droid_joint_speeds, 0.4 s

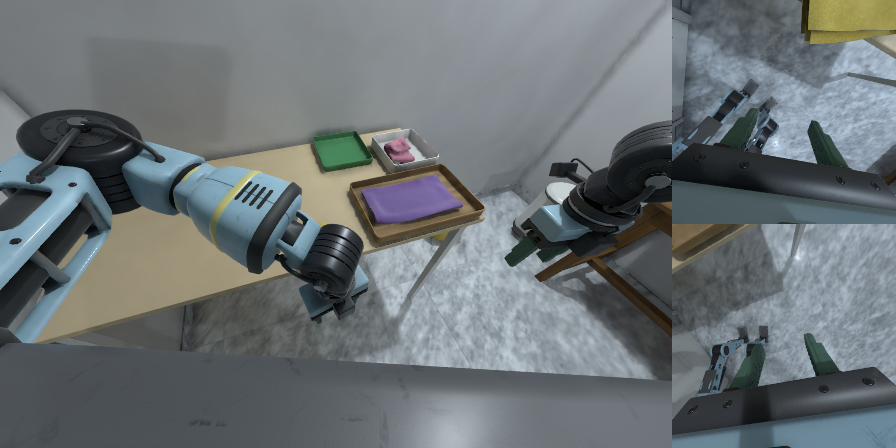R joints 127 72 -102 124 -86 88 40, 399 -340 202, 0 0 -100, 19 -98 0, 55. L joints 115 14 -110 121 -99 72 -41, 326 13 89, 1 -1 -100, 51 -86 2, 70. Torso joints 437. Base. Head 3 52. Camera 172 4 562, 62 3 -78, 5 -100 0

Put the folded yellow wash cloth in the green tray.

[0.00, 0.00, 0.00, 0.00, 0.00, 0.00, 0.00, 0.50, -0.05, 0.10, -0.03, 0.15, -0.28, -0.04, 0.48, 0.36, 0.000, 0.000, 0.000, 0.000, 0.00, 0.00]
